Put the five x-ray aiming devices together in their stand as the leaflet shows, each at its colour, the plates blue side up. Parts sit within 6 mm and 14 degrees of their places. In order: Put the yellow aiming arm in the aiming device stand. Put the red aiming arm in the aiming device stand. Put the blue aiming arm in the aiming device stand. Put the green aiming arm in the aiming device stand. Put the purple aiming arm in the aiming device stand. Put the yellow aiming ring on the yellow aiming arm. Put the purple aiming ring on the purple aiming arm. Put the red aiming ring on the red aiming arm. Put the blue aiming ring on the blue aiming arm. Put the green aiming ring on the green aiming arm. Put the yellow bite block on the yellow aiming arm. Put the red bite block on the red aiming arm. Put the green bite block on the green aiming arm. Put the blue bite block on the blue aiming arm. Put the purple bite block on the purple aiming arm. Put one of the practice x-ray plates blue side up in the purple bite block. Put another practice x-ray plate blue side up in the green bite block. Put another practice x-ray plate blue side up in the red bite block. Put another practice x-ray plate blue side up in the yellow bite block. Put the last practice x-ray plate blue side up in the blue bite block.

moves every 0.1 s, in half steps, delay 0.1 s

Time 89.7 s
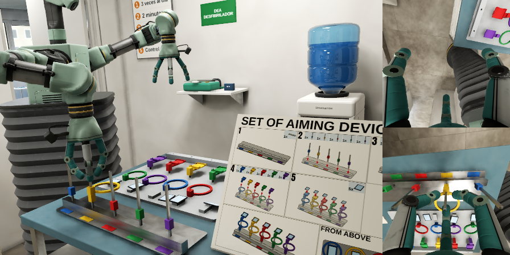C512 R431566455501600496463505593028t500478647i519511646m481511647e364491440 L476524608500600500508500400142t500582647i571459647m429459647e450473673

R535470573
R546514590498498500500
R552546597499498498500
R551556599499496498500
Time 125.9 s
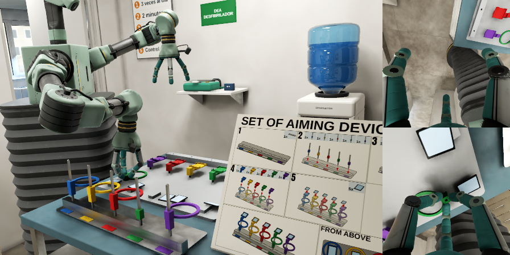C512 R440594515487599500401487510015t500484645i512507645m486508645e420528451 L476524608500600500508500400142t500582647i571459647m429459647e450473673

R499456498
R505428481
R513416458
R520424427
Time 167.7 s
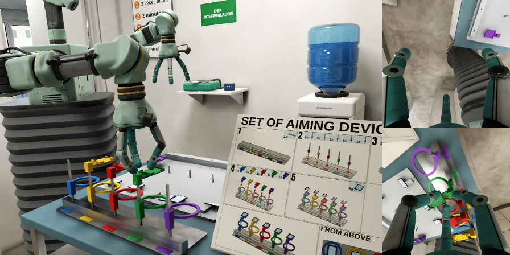C512 R471557431503600499400503504029t500477647i519511647m481511646e398504440 L475524608500600500508500400142t500582647i571459647m429459647e450473673

R593488591
R594496594502504500500
R592498595
R590502593
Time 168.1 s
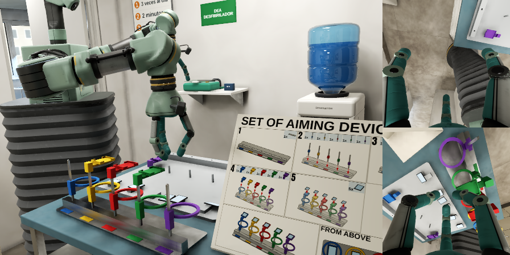C512 R488556447503600500400503506029t500477647i519511647m481511646e414507445 L476524608500600500508500400142t500582647i571459647m429459647e450473673

R590506593500502500500
R590518593
R590528593500504498500
R587542588
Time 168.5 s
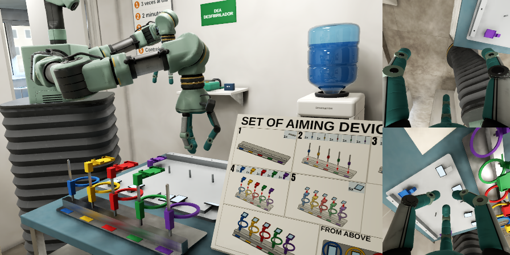C512 R504558462502600500400502507029t500477647i519511647m481511646e431509454 L476524608500600500508500400142t500582647i571459647m429459647e450473673

R584552585
R579562580500502498500
R572570576
R562574567500502498500
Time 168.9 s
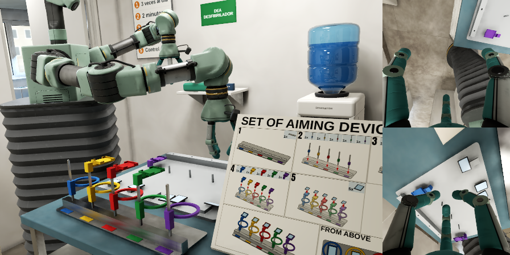C512 R520568477502600501400502509029t500477647i519511647m481511646e446514467 L476524608500600500508500400142t500582647i571459647m429459647e450473673

R552572556
R539558543500502498500
R526542529
R512522517
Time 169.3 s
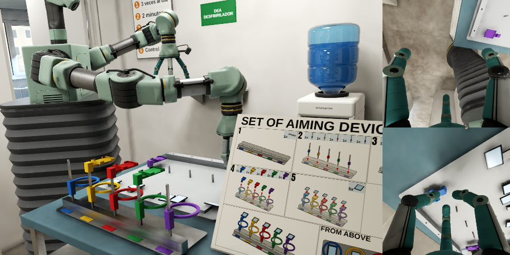C512 R529580486503600501401502510029t500477647i519511647m481511646e455519481 L476524608500600500508500400142t500582647i571459647m429459647e450473673

hold
hold
hold
hold
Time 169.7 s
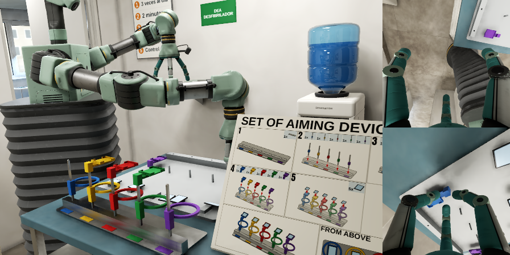C512 R530583487503600501401503510029t500477647i519511647m481511646e457521485 L476524608500600500508500400142t500582647i571459647m429459647e450473673

hold
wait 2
R498512501t500502499i497498499m502499499
R498530501t500506498i493496497m507496497
R497540503t500502499i498499499m502499499
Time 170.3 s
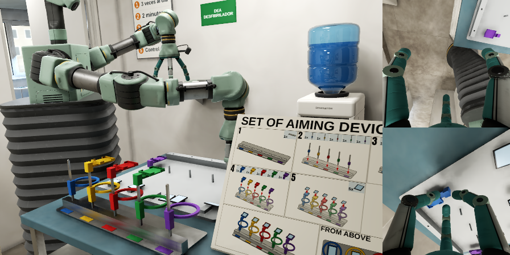C512 R530584487503600501401503510026t500478646i518510646m482511646e457521485 L476524608500600500508500400142t500582647i571459647m429459647e450473673

R497536505t500503499i496498498m504498498
R497522503t500498502i503502502m497502502
hold
Rt500498501m497502502
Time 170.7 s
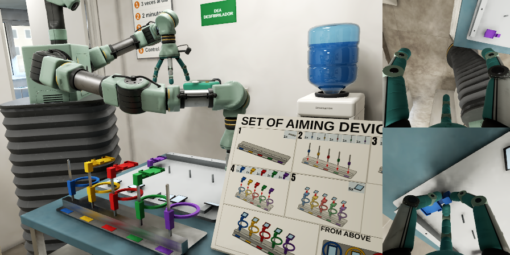C512 R531590487503600501401503510022t500480646i516509646m484510645e458524487 L476524608500600500508500400142t500582647i571459647m429459647e450473673

Rt500504500i498499501m502499501
Rt500506500i496498500m504498500
Ri496497500m504497500
Rt500502499i497498498m503498498
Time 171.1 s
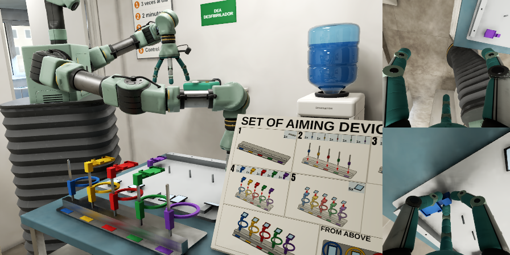C512 R531590487503600501401503510018t500484647i515508647m484509647e458525487 L476524608500600500508500400142t500582647i571459647m429459647e450473673

Rt500504497i494496496m507496496
hold
Rt500505498i493497497m508495497
hold
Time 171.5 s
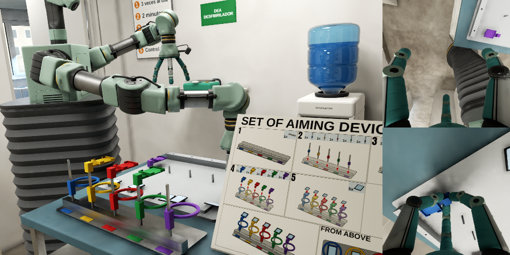C512 R531590487503600501401503510015t500485645i513507645m485509646e458525487 L476524608500600500508500400142t500582647i571459647m429459647e450473673

hold
hold
Ri494497497m507495496
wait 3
R493494502
Rt500505498i493496497m508495496
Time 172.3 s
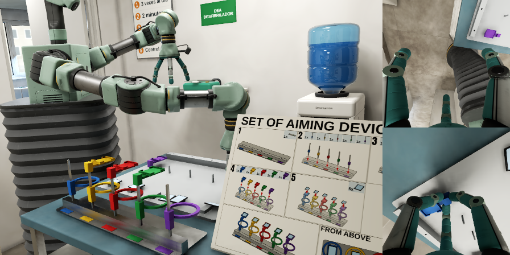C512 R531590487503600501401503510014t500486646i513507646m486508646e458525487 L476524608500600500508500400142t500582647i571459647m429459647e450473673

hold
hold
hold
Ri494498498m507495497
hold
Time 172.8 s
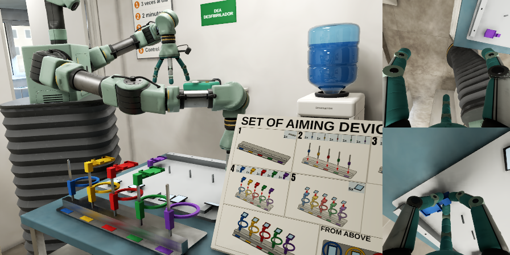C512 R530590487503600501401503510014t500485646i513507646m486508646e457525487 L476524608500600500508500400142t500582647i571459647m429459647e450473673

R495494503
R495476503
R493452502
R480422499
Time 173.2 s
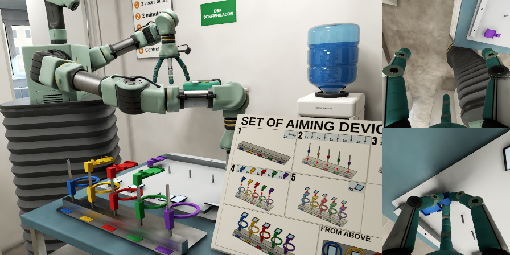C512 R530590487503600501401503510014t500485646i513507646m485508647e457524487 L476524608500600500508500400142t500582647i571459647m429459647e450473673

R460406496
R428416490e448480419
R399438485i493496496m509494495
R379458482t500506497i492495495m510494494
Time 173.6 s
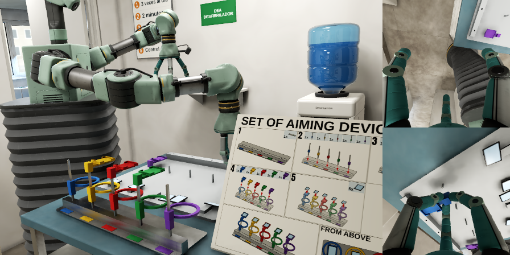C512 R525576486504600501401504510014t500485646i513507646m485508647e452519476 L476524608500600500508500400142t500582647i571459647m429459647e450473673

R371466480502500500500t500507497m511493494
R370470482
R370470482
R370470482
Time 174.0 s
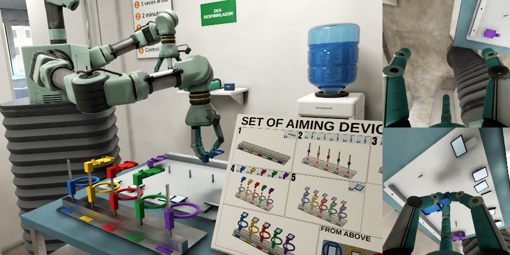C512 R504570483504600501401504510014t500485646i512506645m486508646e435518459 L476524608500600500508500400142t500582647i571459647m429459647e450473673

R369468482503500503500
R369468480
R369468480
R371470480502498500500
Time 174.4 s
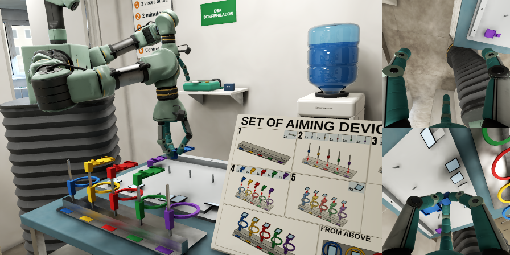C512 R482565479504600502401504510014t500485646i512506645m486508646e417514447 L476524608500600500508500400142t500582647i571459647m429459647e450473673

R369470480
R369470480502500500500
R369470480
R370472482504500501500
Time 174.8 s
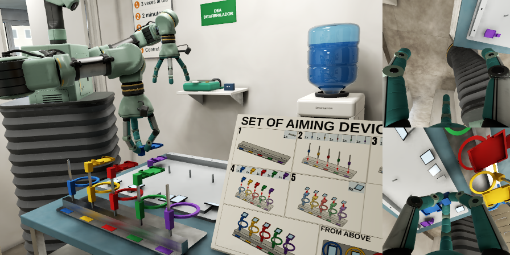C512 R460560475504600502401504510014t500485646i512506645m486508646e395504440 L476524608500600500508500400142t500582647i571459647m429459647e450473673

R370474482
R370476482
R371478480e362440525
R379482482502500500500
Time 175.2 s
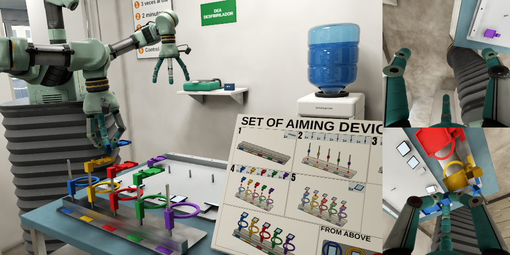C512 R437556472504600504401504510014t500485646i512506645m486508646e371489440 L476524608500600500508500400142t500582647i571459647m429459647e450473673

R391486483
R413488486
R436490492
R464494497
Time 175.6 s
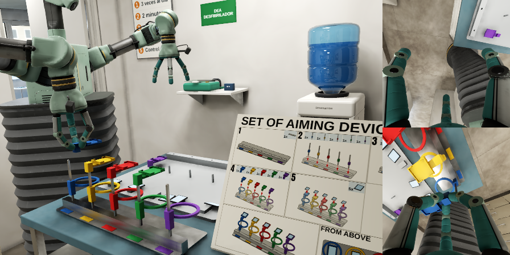C512 R418553468504600504401504510014t500485646i512506645m486508646e349481446 L475524608500600500508500400142t500582647i571459647m429459647e450473673

R484496500
hold
Rt500508496i493496497m510493494
hold
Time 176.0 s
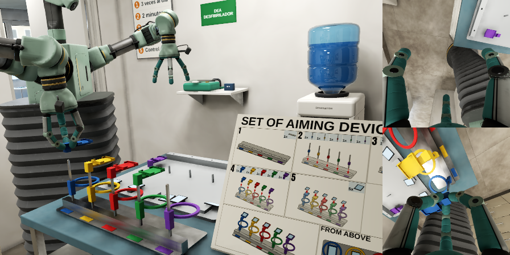C512 R414553468504600505401503510014t500485646i512506645m486508646e344479449 L476524608500600500508500400142t500582647i571459647m429459647e450473673

hold
hold
R498498501
hold
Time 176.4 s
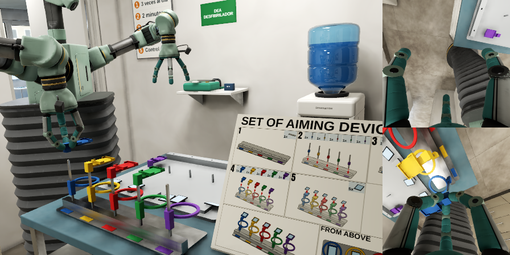C512 R414553468504600505401503510014t500486646i513506646m486508646e344479449 L476524608500600500508500400142t500582647i571459647m429459647e450473673

hold
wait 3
R498510501502502499500
R496522501502504499500
R496528501
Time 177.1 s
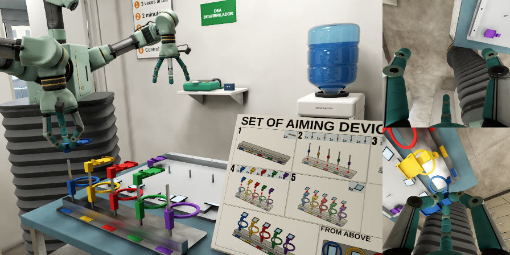C512 R414554468504600505401504510014t500486646i513506646m486508646e344480448 L476524608500600500508500400142t500582647i571459647m429459647e450473673

R497522503
R497518503
R498516501
hold
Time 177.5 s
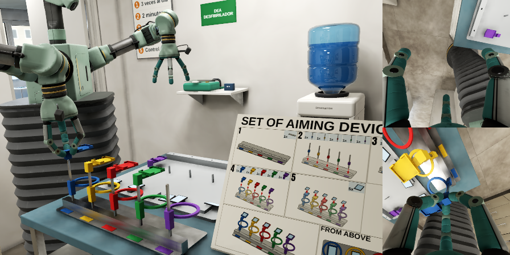C512 R414558468504600506401504511014t500486646i513506646m486508646e345481448 L476524608500600500508500400142t500582647i571459647m429459647e450473673

Rm509492494
R498498501
hold
hold
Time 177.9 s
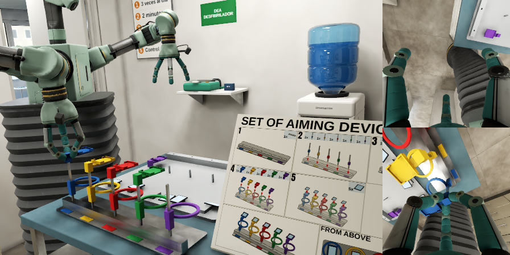C512 R414560468504600506401504511014t500485646i513506646m486507646e345481448 L476524608500600500508500400142t500582647i571459647m429459647e450473673

R498504501
R498510501500498502500
R498514501
R498512501
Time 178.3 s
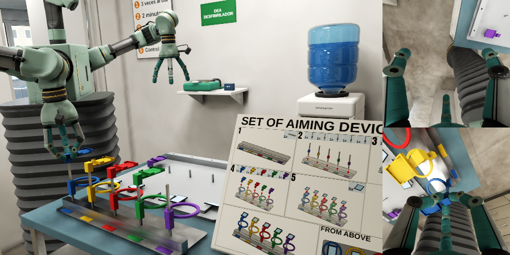C512 R413561468504600506401503511014t500485646i512506646m485507646e346482447 L476524608500600500508500400142t500582647i571459647m429459647e450473673

R498510501
Rt500506497i494497497m508494496
Rt500502499i498499499m503498499
Rt500499500i501500500m499500500
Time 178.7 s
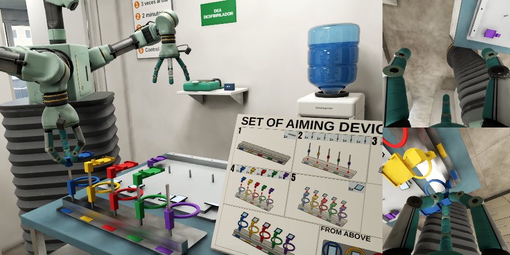C512 R413563467503600506401503511014t500485646i512506646m485507646e347482447 L476524608500600500508500400142t500582647i571459647m429459647e450473673

Rt500498500i502501500m498501500
Rt500497500i503502500m497502500
Rt500496500i504502500m497502500
Rt500495500i505503500m497502500
